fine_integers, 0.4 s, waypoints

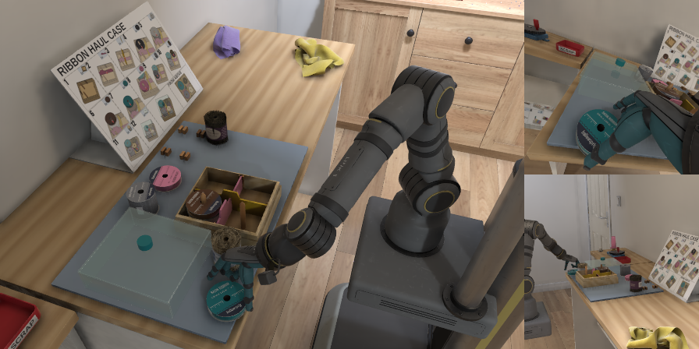R 384 358 42, 15 38 -91, 93 -37 0, 61, tips 13 -11 103, 13 89 104, 5 37 63. Base. Camera 180 770 749, 24 -70 -67, -95 -32 0
38374,35849,4152,-23697,-16026,-5060,6064,1256,-1050,10324,1272,8876,10390,501,3671,6250,0,0,0

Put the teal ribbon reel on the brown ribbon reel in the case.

38674,36534,2547,-23679,-16027,-5091,3827,1260,-134,10456,1273,8040,10503,503,3673,6262,-4,-16,-1
